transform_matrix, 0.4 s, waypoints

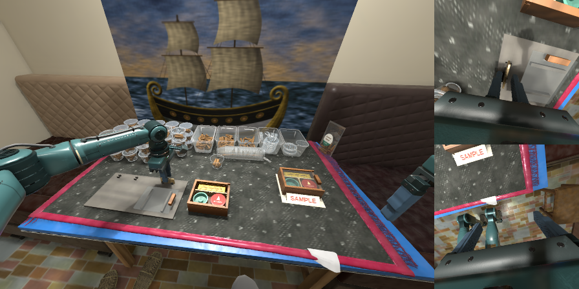R 327 -336 236, 0 0 -100, 0 -100 0, 110. L 523 281 46, 0 0 -100, -100 0 0, 20. Base. Camera 117 13 495, 82 13 -55, 15 -99 0
right matrix: 1.000 0.000 0.000 0.327 0.000 -1.000 0.000 -0.336 0.000 0.000 -1.000 0.236; gripper: 0.110
left matrix: 0.004 -1.000 0.000 0.523 -1.000 -0.004 0.002 0.281 -0.002 0.000 -1.000 0.046; gripper: 0.020
base: 0.000 0.000 0.000

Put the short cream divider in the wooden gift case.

right matrix: 1.000 0.001 0.000 0.327 0.001 -1.000 0.000 -0.336 0.000 0.000 -1.000 0.236
left matrix: 0.004 -1.000 0.001 0.523 -1.000 -0.004 0.002 0.282 -0.002 -0.001 -1.000 0.042
